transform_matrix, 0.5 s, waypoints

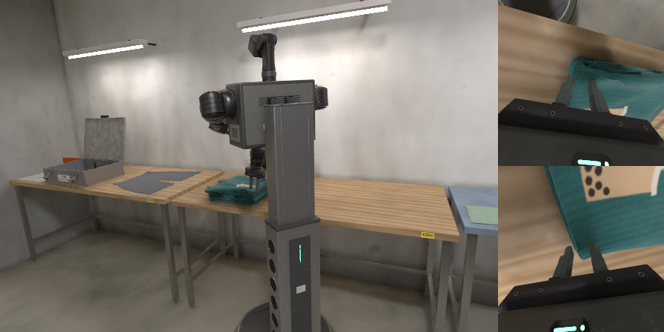R 530 -195 104, 12 11 -99, 74 65 16, 30. L 394 -41 103, 11 10 -99, 74 65 16, 30. Base. Camera -1243 640 646, 90 -36 -23, -39 -92 -6
right matrix: -0.658 0.744 0.117 0.530 0.753 0.649 0.107 -0.195 0.003 0.158 -0.987 0.104; gripper: 0.030
left matrix: -0.659 0.743 0.115 0.394 0.752 0.651 0.105 -0.041 0.003 0.155 -0.988 0.103; gripper: 0.030
base: 0.000 0.000 0.000

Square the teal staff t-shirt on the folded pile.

right matrix: -0.657 0.753 0.034 0.558 0.754 0.657 0.032 -0.171 0.002 0.046 -0.999 0.214; gripper: 0.033
left matrix: -0.659 0.751 0.035 0.422 0.752 0.658 0.032 -0.017 0.001 0.047 -0.999 0.214; gripper: 0.033
